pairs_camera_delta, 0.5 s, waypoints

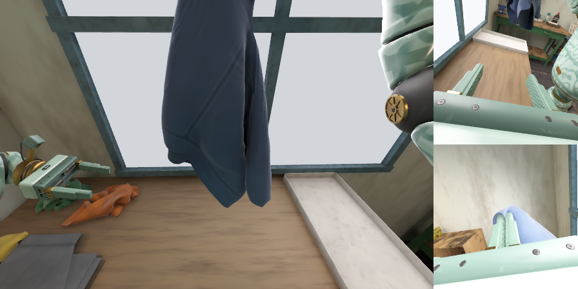R 38 -357 146, -96 -9 -25, -17 -53 83, 3. L -314 95 419, 97 18 19, 6 53 -85, 77. Base. Head 0 32. Camera 1398, 0 -85 -53

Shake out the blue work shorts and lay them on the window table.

R: position x=+0 y=+0 z=-1 rotation rx=-0.1 ry=-0.1 rz=+0.1 grip=-3 | L: position x=+0 y=+0 z=+0 | base forward=+0 left=+0 turn_left=+0.0
